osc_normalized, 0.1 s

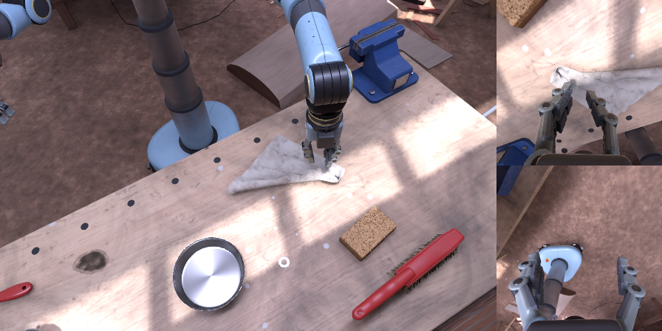R 515 -241 980, 0 0 -100, 0 -100 0, 104. L 440 628 958, 1 2 -100, 27 -96 -2, 24. Camera 880 652 1626, -49 -22 -85, -28 96 -9

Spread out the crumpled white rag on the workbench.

[0.000, 0.000, 0.000, 0.000, 0.000, 0.000, -1.00, -0.002, -0.123, -0.003, 0.001, 0.000, 0.106, 0.48]
